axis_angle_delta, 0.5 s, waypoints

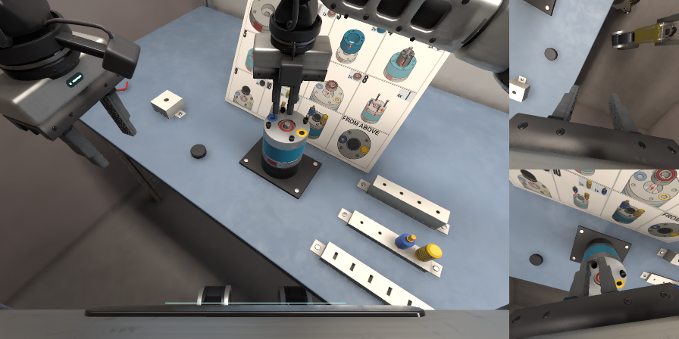R 441 -54 145, 0 1 -100, -6 -100 -1, 16. L 313 199 195, 0 0 -100, -93 36 0, 50. Base. Head 0 57. Camera 110 0 441, 54 0 -84, 0 -100 0

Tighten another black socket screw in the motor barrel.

right position: 0.0 0.0 0.0; rotation: 0.00 0.00 1.00 35.2
left position: 0.0 0.0 0.0
base: 0.0 0.0 0.0
head: 0.0 -0.1
